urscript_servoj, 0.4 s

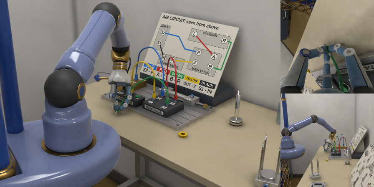R joints -41 60 12 71 -14 81 27, 376 322 30, -28 -43 -86, 81 38 -46, 8, tips 0 -10 145, 12 5 146, -11 5 146. Torso joints 581. Base. Camera -268 -1024 731, 44 80 -40, 87 -49 0
servoj([-0.7199, 1.0546, 0.2075, 1.2348, -0.2424, 1.4188, 0.4747])
rq_move(241)
set_thumb([0.000, -0.010, 0.145])
set_index([0.012, 0.005, 0.146])
set_middle([-0.011, 0.005, 0.146])
set_torso([0.581])
set_base([0.000, 0.000, 0.0000])

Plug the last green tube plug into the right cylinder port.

servoj([-0.6573, 0.7731, 0.2581, 1.4691, -0.2829, 1.3886, 0.4305])
rq_move(255)
set_thumb([0.000, -0.002, 0.141])
set_index([-0.003, -0.001, 0.138])
set_middle([0.004, -0.001, 0.138])
